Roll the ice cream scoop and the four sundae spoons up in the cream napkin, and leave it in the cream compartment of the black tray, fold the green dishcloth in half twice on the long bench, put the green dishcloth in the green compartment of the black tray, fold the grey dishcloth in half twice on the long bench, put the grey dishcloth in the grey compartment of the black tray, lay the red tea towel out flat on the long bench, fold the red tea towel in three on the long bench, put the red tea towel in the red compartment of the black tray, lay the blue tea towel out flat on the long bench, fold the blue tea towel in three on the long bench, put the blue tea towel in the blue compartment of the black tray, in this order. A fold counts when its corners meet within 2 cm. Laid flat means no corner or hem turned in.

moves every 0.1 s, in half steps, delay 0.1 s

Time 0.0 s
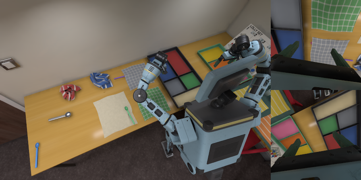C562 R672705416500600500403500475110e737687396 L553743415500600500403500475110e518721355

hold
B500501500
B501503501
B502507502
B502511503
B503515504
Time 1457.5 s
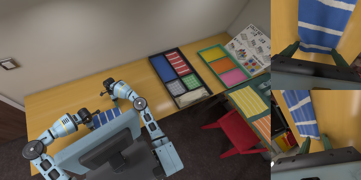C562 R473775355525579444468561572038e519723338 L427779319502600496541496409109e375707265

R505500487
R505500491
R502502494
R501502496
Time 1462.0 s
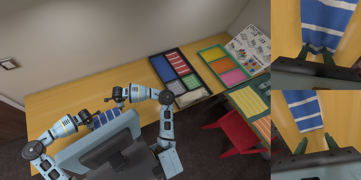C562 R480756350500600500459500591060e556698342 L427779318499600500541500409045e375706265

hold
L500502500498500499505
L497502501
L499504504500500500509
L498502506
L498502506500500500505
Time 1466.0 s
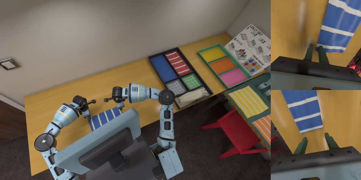C562 R479756350500600500459500591060e556697341 L420779332511597478539476411019e384713275

L505502493506500502500
L504502491
L504502491
L504502489
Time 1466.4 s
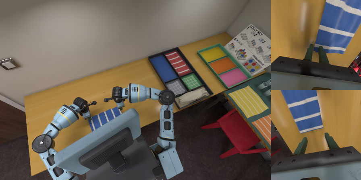C562 R480756350500600500459500591060e556697341 L420779331509598482540480411019e382712273

L504502491
L504502491
L503502493
L503502493
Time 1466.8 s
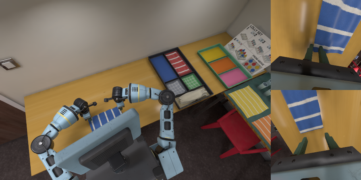C562 R479756350500600500459500591060e556697341 L421779329509598482540480410020e381712272

L501502496500500500497
L499502497500500500509
hold
L498502499
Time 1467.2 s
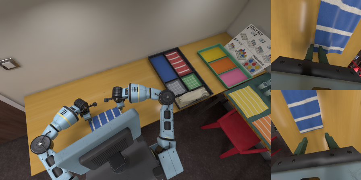C562 R480756350500600500459500591060e556697341 L422779328509598482540480410018e380712272

hold
hold
L499502497501500503505
L500500496502500505514
L500500494507500505500
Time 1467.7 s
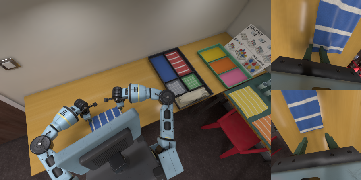C562 R480756349500600500459500591060e556697341 L422779327508598482540481410028e380711271

L502502494511500504509
L504500491511500504500
L504500489507500503509
L505498491506500502500
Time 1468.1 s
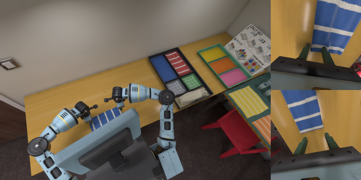C562 R479756350500600500459500591060e556697341 L422779326504599489540488409048e378710269

L504498491504500501509
L504500491504500501500
L504500489504500501509
L506500490
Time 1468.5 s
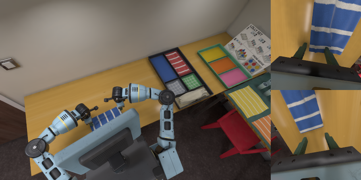C562 R479756350500600500459500591060e556697341 L423779324503600493540492409066e377709267

L505500491502500501509e501490498
L505502491502500501500
L504500491502500501509
L504500491502500501500
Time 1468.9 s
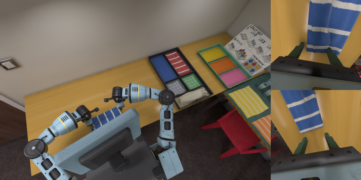C562 R480756350500600500459500591060e556697341 L424779322502600494541494409084e376707266

L505500491502500501509
L505500491
L505500491502500501509
L504500491
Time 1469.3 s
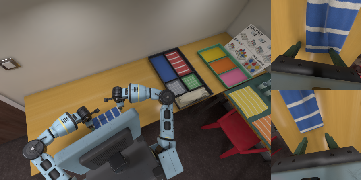C562 R479756350500600500459500591060e556697341 L425779320502600495541495409102e375707265

L504500491500500500504
L503500493
hold
L501500498
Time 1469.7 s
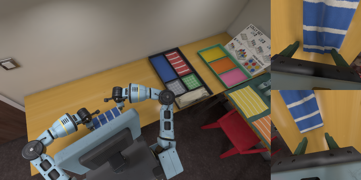C562 R479756350500600500459500591060e556697341 L426779318502600496541495409109e375707265

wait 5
L501500498
hold
hold
hold
L500494500501500503500
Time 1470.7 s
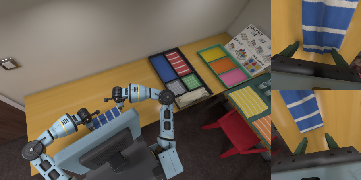C562 R479756350500600500459500591060e556697341 L426779318502600496541495409109e375707264

L500486500501500503492
L501478498502498501500
L501478496502498501492
L502486494502498501500
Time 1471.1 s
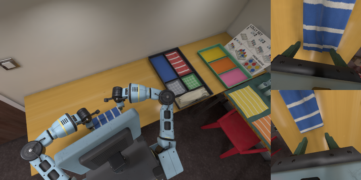C562 R479756350500600500459500591060e556697341 L426776317501600497541497409094e375705264

L505496491502496501492
L504500489504494501500
L502502488504494501492
L504510491
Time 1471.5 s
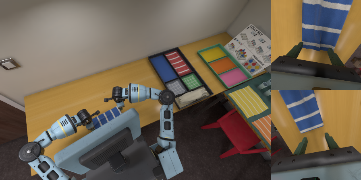C562 R479756350500600500459500591060e556697341 L427775315500600499544499410079e374704263

L504516495502498501492
L501518496
L499516497500500500492
L498510499
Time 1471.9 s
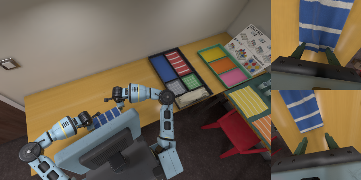C562 R479756350500600500459500591060e556697341 L428778314499600500545501411063e374705262

L500504500500500500495
L500500500
hold
hold
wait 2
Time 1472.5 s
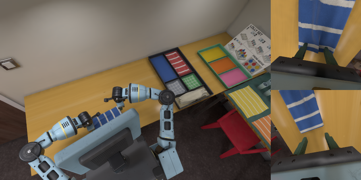C562 R479756350500600500459500591060e556697341 L427779314499600500545500411056e373705263

L500502500
L500504500
L500504500
L500504500
L500504500
